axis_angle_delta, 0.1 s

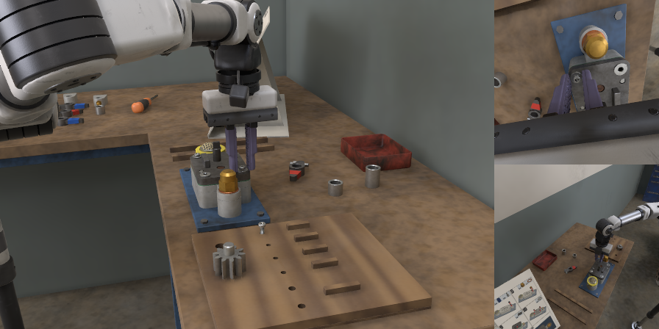R 572 -42 78, 0 0 -100, -100 -1 0, 18. Base. Camera 400 -822 383, 21 91 -36, 97 -24 -3

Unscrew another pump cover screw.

position: 0.0 0.0 0.0; gripper: 0.0
base: 0.0 0.0 0.0
